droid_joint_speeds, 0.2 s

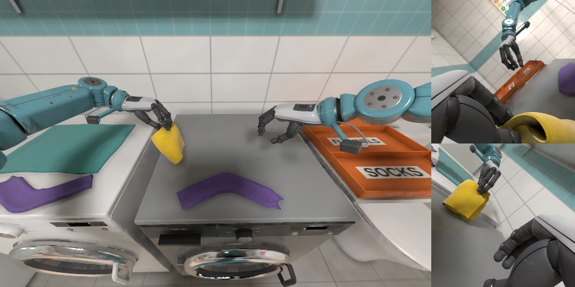R joints 157 51 -147 117 -32 11 138, 547 -156 138, 28 26 -92, 51 78 37, 26, tips 15 26 124, 21 67 125, 4 68 125. L joints 109 39 -99 55 -15 75 92, 617 169 123, -1 -53 -85, 2 85 -53, 5, tips 15 -32 125, 22 -52 126, 7 -52 126. Torso joints 182. Base. Head 0 40. Camera 209 0 393, 76 0 -65, 0 -100 0

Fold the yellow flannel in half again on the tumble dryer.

[0.00, 0.00, 0.00, 0.00, 0.00, 0.00, 0.00, 0.72, 0.000, 0.000, 0.000, 0.000, 0.000, 0.000, 0.000, 0.000, 0.000, 0.16, -0.14, -0.01, 0.11, -0.05, -0.17, 0.25, 1.00, 0.000, 0.000, 0.000, 0.000, 0.000, 0.000, 0.000, 0.000, 0.000, 0.000, 0.000, 0.000, 0.00, 0.00, 0.00]
